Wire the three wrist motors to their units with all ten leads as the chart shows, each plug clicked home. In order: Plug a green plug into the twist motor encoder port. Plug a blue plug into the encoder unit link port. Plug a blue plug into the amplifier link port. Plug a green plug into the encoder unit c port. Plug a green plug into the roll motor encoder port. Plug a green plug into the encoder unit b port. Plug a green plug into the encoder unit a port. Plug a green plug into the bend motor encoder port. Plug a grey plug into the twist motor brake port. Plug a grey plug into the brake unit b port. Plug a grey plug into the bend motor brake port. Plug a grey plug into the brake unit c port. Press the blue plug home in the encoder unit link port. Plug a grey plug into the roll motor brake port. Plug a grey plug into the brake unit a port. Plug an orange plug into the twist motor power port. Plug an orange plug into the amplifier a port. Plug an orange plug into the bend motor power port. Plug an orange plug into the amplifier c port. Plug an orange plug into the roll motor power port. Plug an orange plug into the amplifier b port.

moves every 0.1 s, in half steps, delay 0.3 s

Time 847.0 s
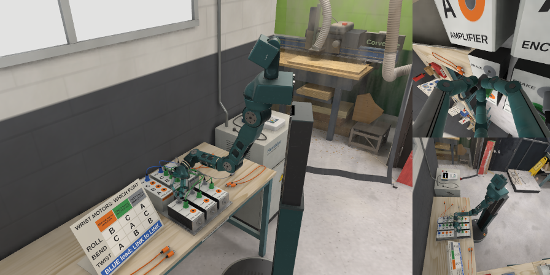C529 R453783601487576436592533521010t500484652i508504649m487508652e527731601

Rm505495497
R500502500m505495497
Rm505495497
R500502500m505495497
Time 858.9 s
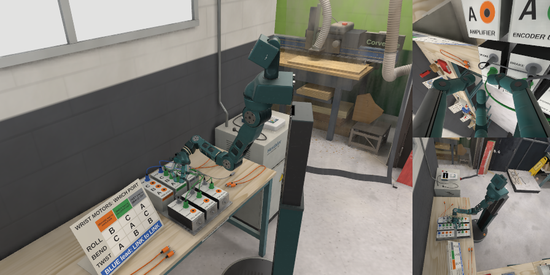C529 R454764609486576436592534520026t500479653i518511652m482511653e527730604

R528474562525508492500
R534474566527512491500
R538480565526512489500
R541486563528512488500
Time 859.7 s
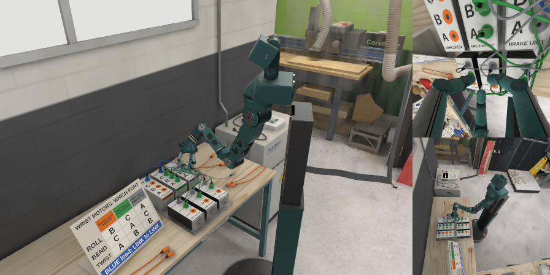C529 R466757631489593464597518516026t500479653i518511652m482511653e529730607

R545502557527514487500
R547506556527514487500
R547508556527514487500
R547512556525516487500
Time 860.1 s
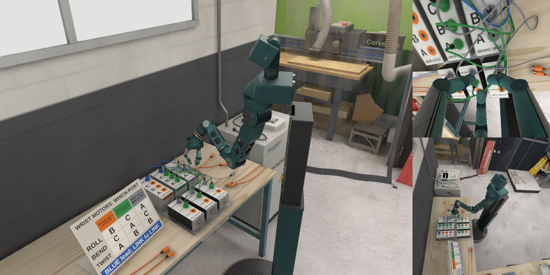C529 R475757644494598483599508508026t500479653i518511652m482511653e531730608

R549516555525516487500
R552522552524514486500
R551528550525514483500
R550538547524514484500
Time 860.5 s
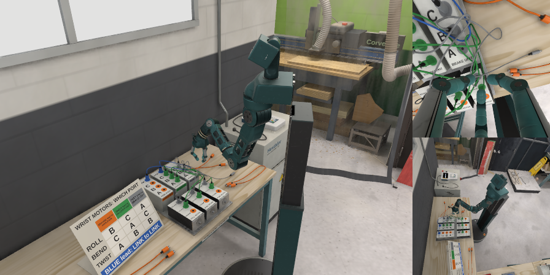C529 R485759656502600502600498498026t500478653i518511652m482511653e534731607

R550546542524512484500
R551550539521510483500
R550552538521510483500
R549552534521510483500
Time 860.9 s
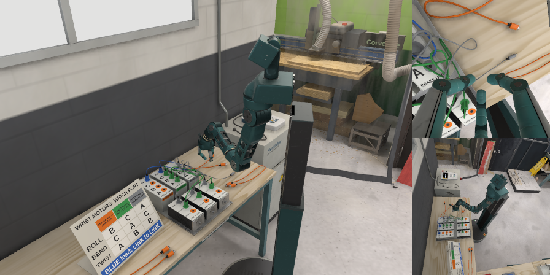C529 R496765668514597518598489486026t500479653i518511652m482511653e537733604

R549554529522508484500
R548556528522506484500
R548556528521504483500
R548558526521504483500
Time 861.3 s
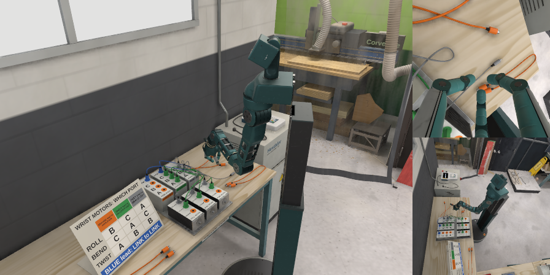C529 R508776676528591531595479477026t500478653i518511652m482511653e541735599

R547558524522504484500
R548556521522502486500
R548554521521500487500
R548552521519500488500
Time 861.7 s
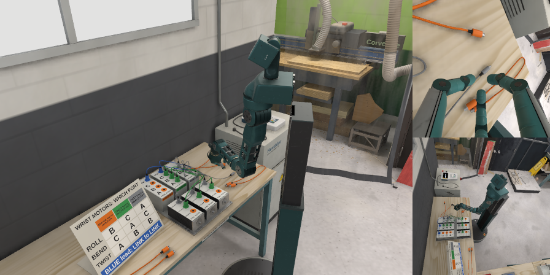C529 R518788682540581542591472470026t500479653i518511652m482511653e544736595

R544548518519498488500
R533536512513498490500
R520524507508498494500
R510510504
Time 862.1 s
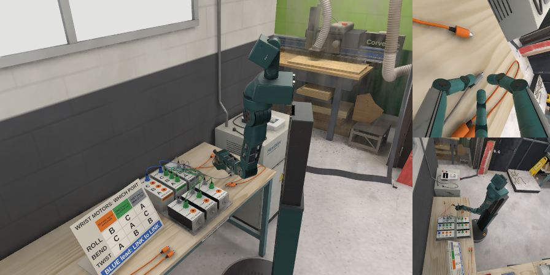C529 R529799687547570553588468465026t500479653i518511652m482511653e545736593

hold
hold
R499500498
Rt500501500
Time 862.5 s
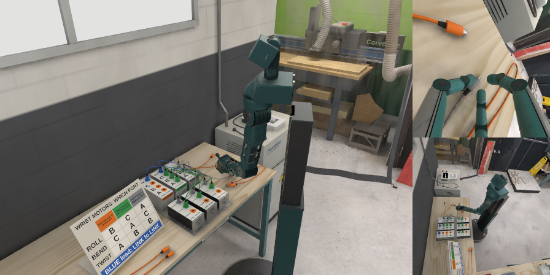C529 R533803689549565558587467464026t500479653i518511652m482511653e546736593

R500506500t500504498i495497498m505497498
R500510500t500502500i499499500m501499500
R502510499498498501500t500503499i496498499m504498499
R501510497t500505498i494496497m506496497
R501510497t500499501i501501501m499501501
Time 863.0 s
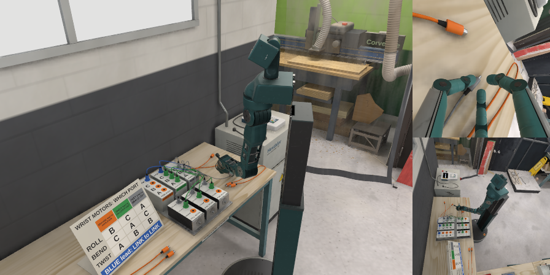C529 R533804689549565558587467464021t500481652i516509652m484509652e546736593

R500510496
R499510498499498503500
R499510498t500499500
hold
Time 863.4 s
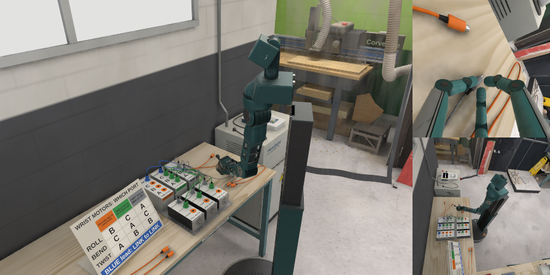C529 R533806688548566558587467465016t500483652i514508651m486508651e546736594

R500502500
hold
hold
hold
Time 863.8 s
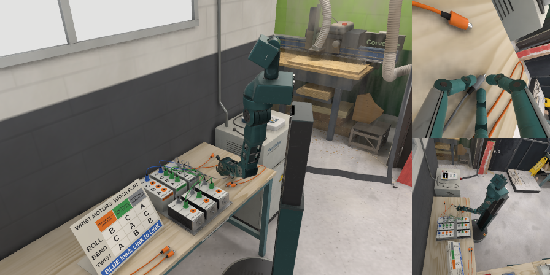C529 R533808688547567558588467466022t500481652i517510653m483510653e546736594

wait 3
R500502500
hold
R500502500
R500504500
hold
R500502500
R500502500
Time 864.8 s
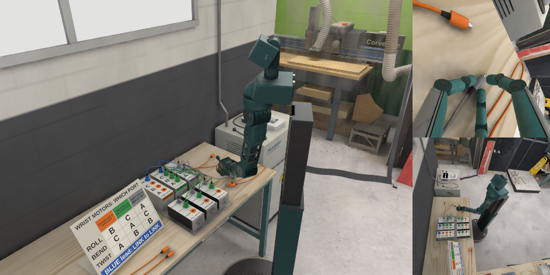C529 R533808688547567558588467466022t500481652i517510653m483510653e546736594

R500504500
R500504500
hold
R500500500
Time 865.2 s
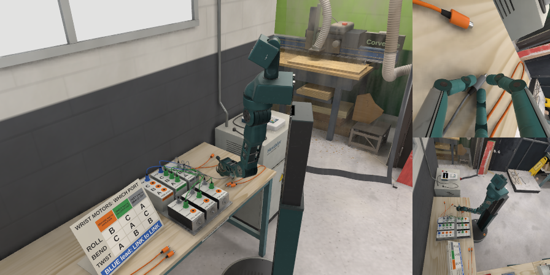C529 R533809688547567558588467466022t500481652i517510653m483510653e546736594

hold
hold
hold
hold
hold
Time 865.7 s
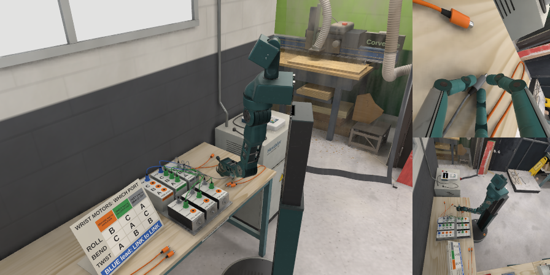C529 R533809688547567558588467466022t500481652i517510653m483510653e546736595

R500502500
R500504500m499501500
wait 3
Rt500504501i496498500m503498501
Rt500503499i495497498m503498499
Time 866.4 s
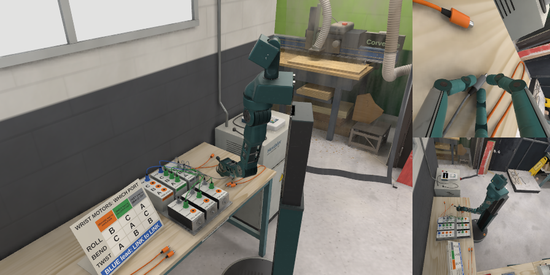C529 R533809688547567558588467466021t500481652i517510653m484509652e546736595

Rt500507497i490494495m508495496
Rt500509496i488493494m511494494
Rt500506498i495497498m506496497
R500500500t500502499i501501501m503498499
Rt500503498
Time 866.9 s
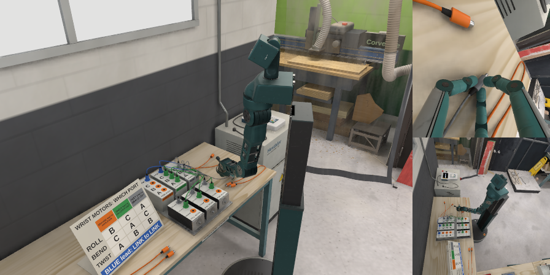C529 R533810688547567557588467466012t500484652i510506650m487508651e546736595

Rt500502499
Rt500503499
hold
hold
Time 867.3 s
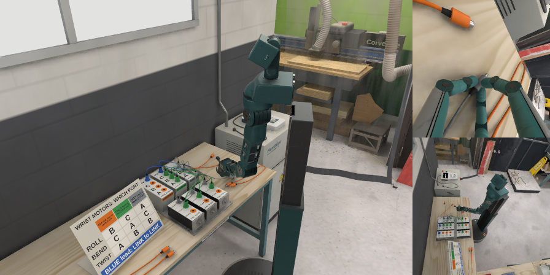C529 R533810688547567558588467466011t500484652i508505649m486508652e546736595

hold
R500494500
R499488498
R500486500
R500486500
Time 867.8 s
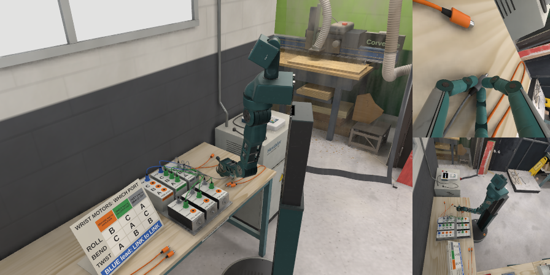C529 R533810688547567558588467466011t500484652i509505650m486508652e546736595

R500486500
R500486500
hold
hold
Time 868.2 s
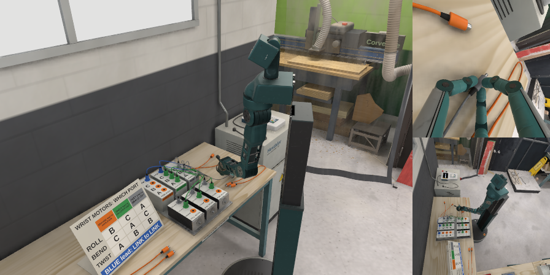C529 R533807688547567557588467466011t500484652i509505650m486508652e546736593

hold
hold
R500496500m504497498
R500492500
R500492500t500504499i499499500m505497498
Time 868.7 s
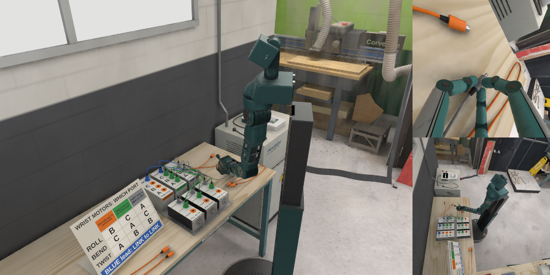C529 R533805688547567558588467466011t500484652i509505650m486508652e546736593

R500492500
R500492500
R500492500
hold
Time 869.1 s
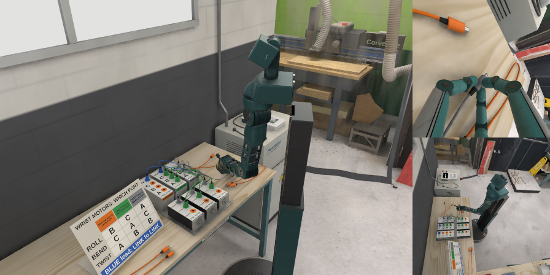C529 R533804688547567558588467466011t500484652i508505650m486508652e547736592

hold
hold
R494496500497500503500t500505497m506496497
R485490500495504509500m506496497
R476484499492506516500t500505498m506496497
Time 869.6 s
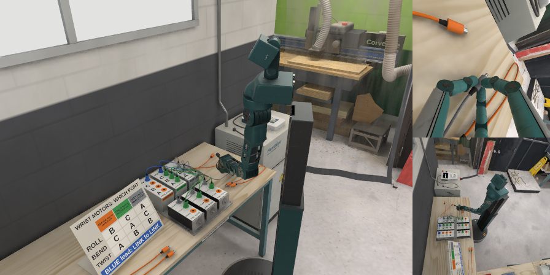C529 R533803688547567558588467466010t500484652i508504650m486508652e547737592

R469480498489508520500m506496497
R469478498487508521500
R468478496486508523500
R468478496486508523500
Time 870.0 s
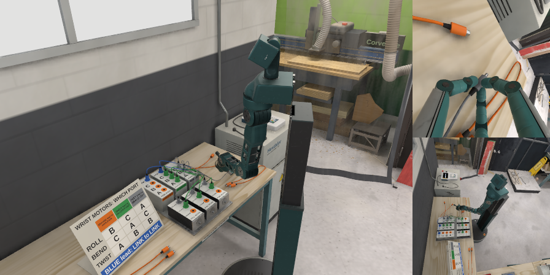C529 R530801688544572554589472465010t500484652i508504650m486508652e547736592

R466476497486506523500
R468476496485506521500
R471476497485506521500
R471478497486506523500
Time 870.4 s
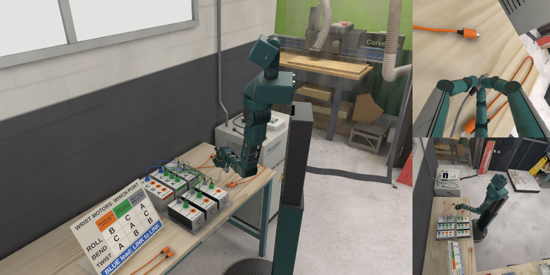C529 R523797687534583544591483462010t500484652i508504650m486508652e546736595

R471476497486504523500
R470476495483504522500
R471474497483504522500
R472474494486504523500
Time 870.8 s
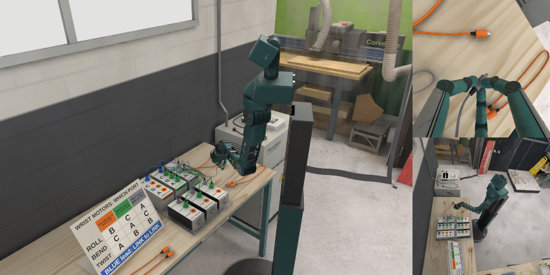C529 R516792686521592534591493459010t500484652i508504650m486508652e545735598

R473474492486504523500
R472474490485504521500
R471474493485504521500
R472476490484502524500
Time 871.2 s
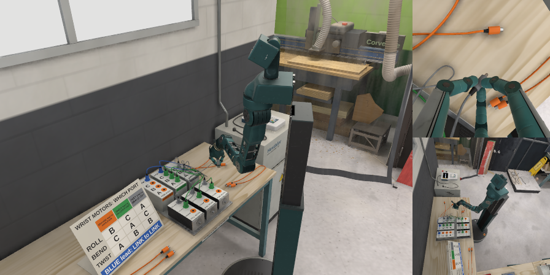C529 R509787684507597522590504457010t500484652i508504650m486508652e544734602

R472474490484502524500
R472474490483502522500
R469474489483502522500
R469474487483502522500
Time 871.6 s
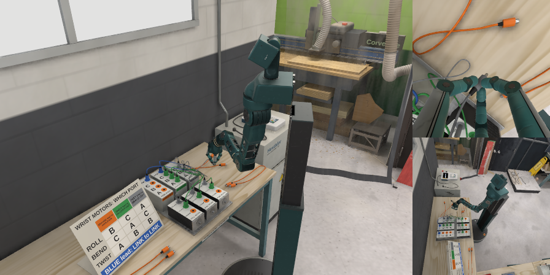C529 R503782682491599511588513454010t500484652i508504650m486508652e544734605

R470474486485502521500
R470474484485502521500
R468474481483500522500
R466474480483500522500
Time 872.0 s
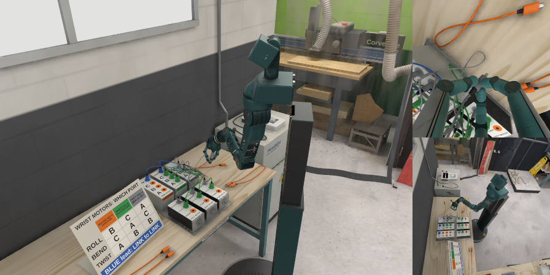C529 R496776679475597500584522451010t500484652i508504650m486508652e544733608

R465476478483500522500
R463478474482500520500
R462480472482498520500
R462482470484498518500
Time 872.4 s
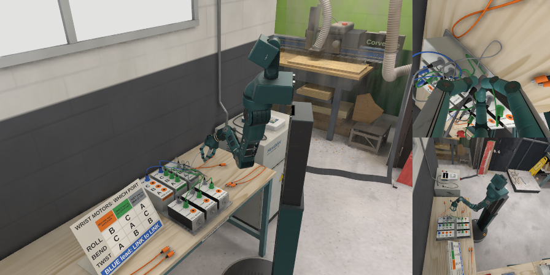C529 R489770675460591489580529447010t500484652i508504650m486508652e544732609

R462484470485498515500
R464488465485496515500
R466492464485496515500
R475494471487496510500
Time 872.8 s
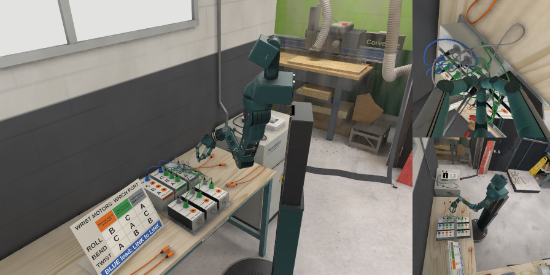C529 R481766669448582478576533444010t500484652i508504650m486508652e543732609

R483494481492498506500
R492496492
hold
hold
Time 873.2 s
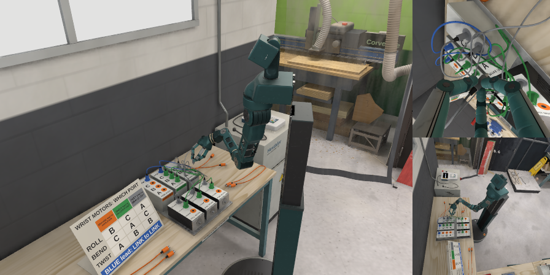C529 R473763662441574468574533442010t500484652i508504650m486508652e542732608

R500502500
R498506501501498502500
R497510499
R498512501t500503498m505497497
R498512501498500501500
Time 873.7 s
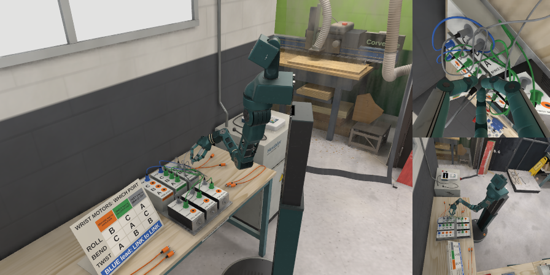C529 R472763661441573466574533442010t500484652i508504650m486508652e542732608

R496510502
R498512501
R498512501
R500512500
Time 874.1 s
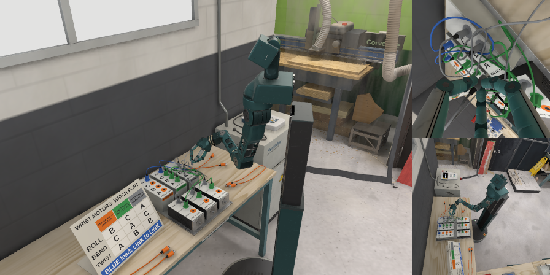C529 R472765661440572466574534442010t500484652i508504650m487508651e542732608

R500510500
R500510500
R500512500500498500500
R500512500
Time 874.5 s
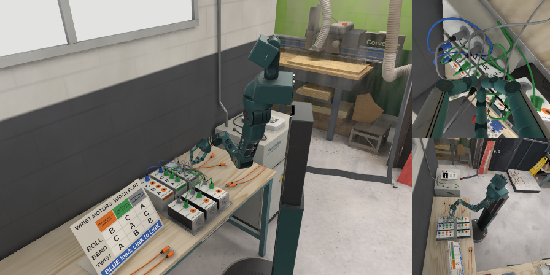C529 R472768661440572465574534442010t500483652i508504650m487508651e542732609

R500510500
R500510500
R500510500
R500508500
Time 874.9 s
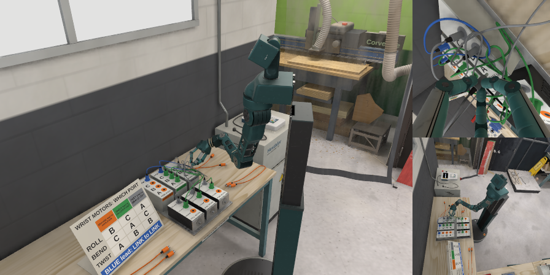C529 R472770661440572465575534443010t500483652i508504650m487508651e542732609

R500508500
R499510498
R499510498
R500510500
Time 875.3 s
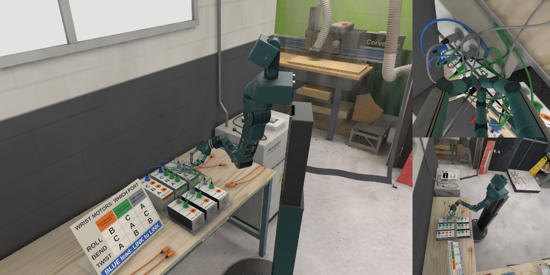C529 R472772661440572465575534443010t500483652i508504650m487508651e542732609

R500510500t500504499m504497498
R500508500
R500508500
hold
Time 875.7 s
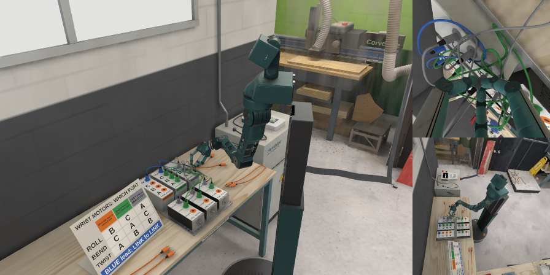C529 R471775661440572465575534443010t500483652i508504650m487508651e542732609

hold
R500500500m504496498
Rm504496498
Rm504496498
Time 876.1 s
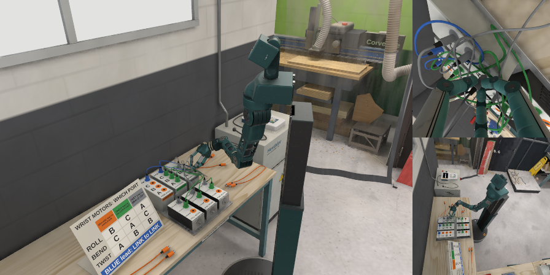C529 R471776661440572465575534443010t500483652i508504650m487508651e541732609

R500502500m504496498
R499504498500502500500m504496498
Rm504496498
R499504498m504496498
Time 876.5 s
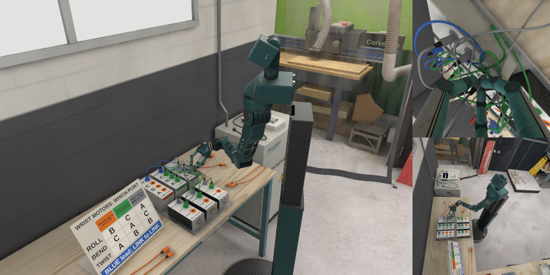C529 R471776661440572465575534443010t500484652i508504650m487508652e541732609

R497504499500502500500m504496498
R497504499m504496498
R497504499m504496498
R495502498m504496498
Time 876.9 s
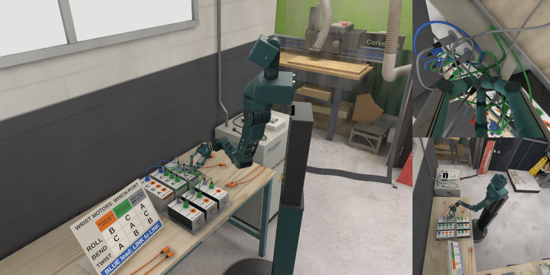C529 R471777661440572465574534442010t500484652i508504650m487508652e542732609

R494500496m504496498
R494500496m504496498
R496500495m504496498
R497500497m504496498
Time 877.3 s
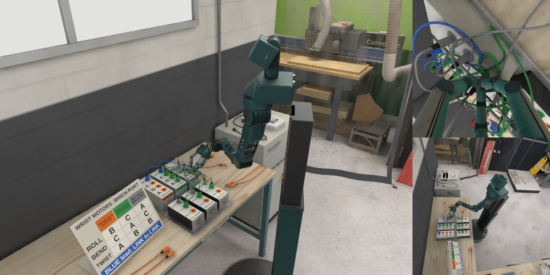C529 R471778660440572466574534442010t500484652i508504650m487508652e541732609

R495500498m504496498
R494500496m504496498
Rm504496498
R497500497m504496498
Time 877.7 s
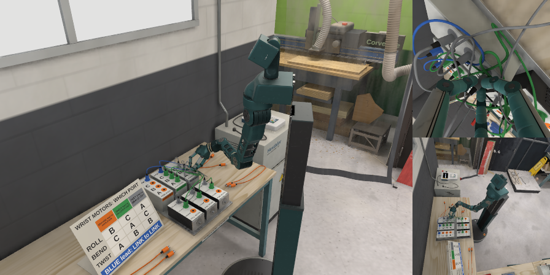C529 R470778660440572466574534442010t500484652i508504650m487508652e541732608

R494500496m504496498
R494500496m503496498
R497500497m503496498
Rm503496498
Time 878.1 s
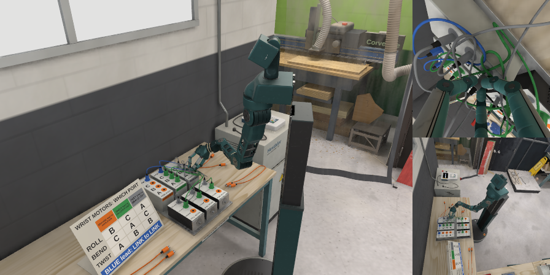C529 R469778659440572466574534442010t500484652i508504650m487508652e541732608

R500500500m504495498
R502500504m503495498
Rm503495498
R500498504m503495498
